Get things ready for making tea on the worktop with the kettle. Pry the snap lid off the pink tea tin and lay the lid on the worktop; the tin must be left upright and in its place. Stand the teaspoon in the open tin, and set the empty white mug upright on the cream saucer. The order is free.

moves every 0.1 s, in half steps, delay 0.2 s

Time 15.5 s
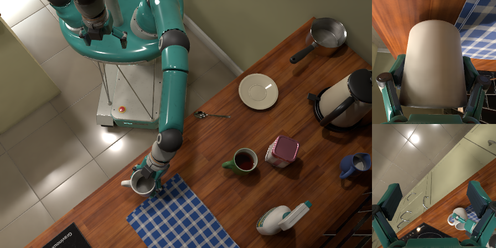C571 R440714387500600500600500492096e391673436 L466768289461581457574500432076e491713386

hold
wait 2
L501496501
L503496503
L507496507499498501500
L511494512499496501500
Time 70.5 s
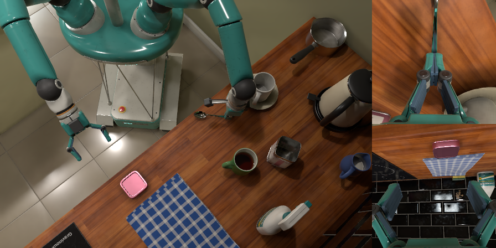C571 R428753315545565438582499558096e374688412 L540782355493600500503500600000e521693416

L499492501
L497490500
L496492501
L496494501500502503500
L494494500500502506500
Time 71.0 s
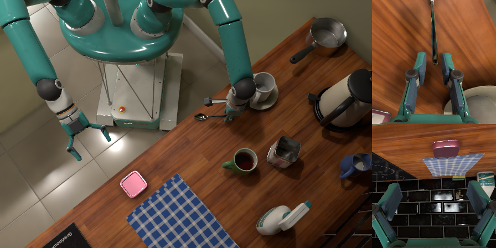C571 R428753315545565438581499558096e374688412 L539781355493600500503500600024e521693417

L490496501500500508500
L486498502501500510500
L484498501500500511500
L483498499500500511500
L483500502501500513500
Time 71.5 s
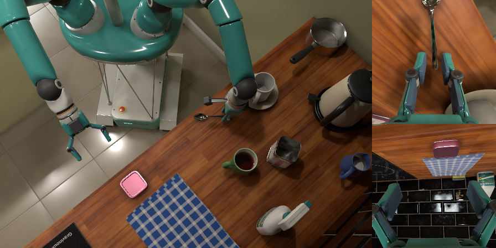C571 R428753315545565438582499558096e374688412 L537780355487599501504500600024e521693417

L483502502500500511500
L484502501500500508500
L486500502501500507500
hold
L499498501
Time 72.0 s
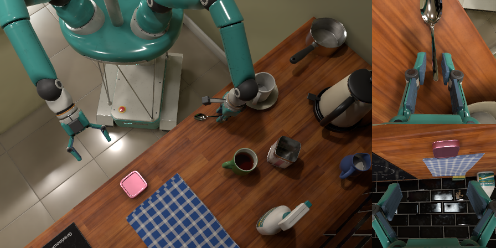C571 R428753315544565438581499558096e374688412 L532781355477597501504500600024e522694416

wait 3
L500500503
hold
L501500501
L500502500
hold
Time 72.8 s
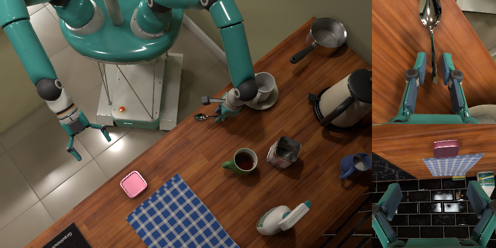C571 R428753315544565438582499558096e374688412 L531781356476597501504500600024e522694416

L500498500
hold
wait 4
L499498501500496500476
L499498501500492500500
hold
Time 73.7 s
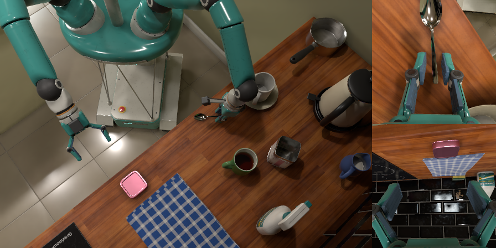C571 R428753315544565438581499558096e374688412 L532782355476597501503500600024e522695416

L500496503500496500500
hold
hold
hold
L501494501
L501490501
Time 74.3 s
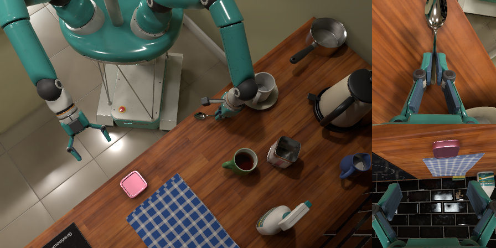C571 R428753315544565438581499558096e374688412 L531782355476597500499500600007e522694416

L500484500
L499478499
L500476500
L501476504
L503476503
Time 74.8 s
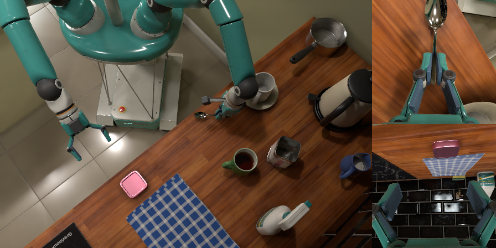C571 R428753315544565438582499558096e374688412 L531778355476597500499500600007e521693417

L501476501
L500482500
L500488500
hold
hold
